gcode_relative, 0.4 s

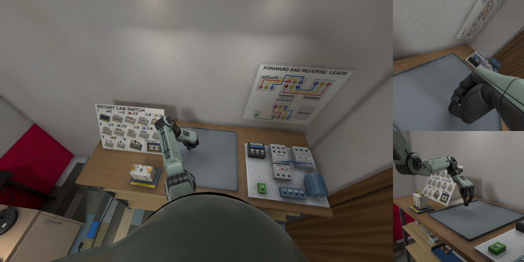R 630 171 57, 0 0 -100, 27 -96 0, 8, tips 19 40 148, 31 64 150, 8 71 150, -13 51 67. Base. Camera 104 16 907, 60 13 -79, 21 -98 0

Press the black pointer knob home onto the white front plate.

G91 G1 X-25.7 Y-2.5 Z28.0 A0.1 B-0.1 C12.5 S0.0
